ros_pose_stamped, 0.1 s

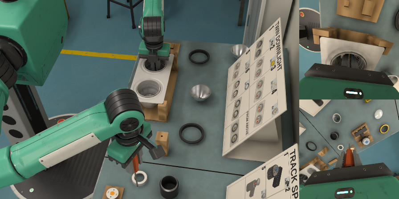R 551 -471 1063, 0 0 -100, -39 -92 0, 25. L 490 98 844, 0 1 -100, 100 0 0, 5. Base. Camera 738 -957 1868, -18 65 -74, 98 19 -6
right_pose: {position: {x: 0.5509, y: -0.4707, z: 1.0629}, orientation: {x: -0.980, y: 0.200, z: 0.001, w: 0.002}}
right_gripper: {position: 0.0247}
left_pose: {position: {x: 0.4901, y: 0.0977, z: 0.8441}, orientation: {x: -0.708, y: -0.706, z: -0.003, w: 0.001}}
left_gripper: {position: 0.0047}
base: {forward: 0.0000, left: 0.0000, turn_left: 0.000}

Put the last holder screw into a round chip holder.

right_pose: {position: {x: 0.5509, y: -0.4706, z: 1.0631}, orientation: {x: -0.980, y: 0.201, z: 0.001, w: 0.002}}
right_gripper: {position: 0.0000}
left_pose: {position: {x: 0.4900, y: 0.0977, z: 0.8442}, orientation: {x: -0.708, y: -0.706, z: -0.003, w: 0.000}}
left_gripper: {position: 0.0098}
base: {forward: 0.0000, left: 0.0001, turn_left: 0.000}
